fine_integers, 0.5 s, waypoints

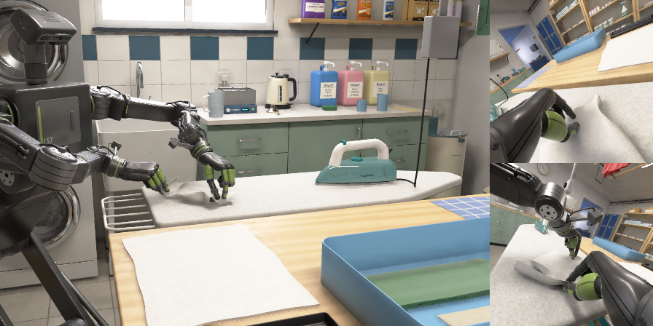R 380 129 20, 38 46 -80, 87 13 48, 0, tips 17 39 126, 16 54 126, 7 45 63, -10 43 56, -22 42 51. L 557 171 18, 26 -23 -94, -95 9 -28, 0, tips 16 -36 124, 16 -58 125, 6 -44 74, -10 -40 66, -21 -39 60. Camera 1248 -1046 462, -44 87 -24, 89 45 1
38009,12937,2039,18156,23467,9805,0,1654,3864,12555,1628,5386,12627,659,4479,6269,-987,4283,5605,-2164,4182,5121,55708,17084,1836,-20213,22892,-5420,50,1586,-3574,12449,1591,-5843,12540,588,-4404,7442,-986,-3989,6609,-2099,-3901,5964

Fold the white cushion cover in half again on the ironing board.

38021,12957,1996,18161,23477,9785,0,1709,5870,11813,2018,3365,11835,659,4480,6304,-1023,4240,5600,-2110,4113,5144,54974,19233,1782,-20729,22241,-5393,183,1492,-3490,12466,1565,-5924,12551,584,-4404,7401,-997,-4010,6525,-2110,-3906,6018
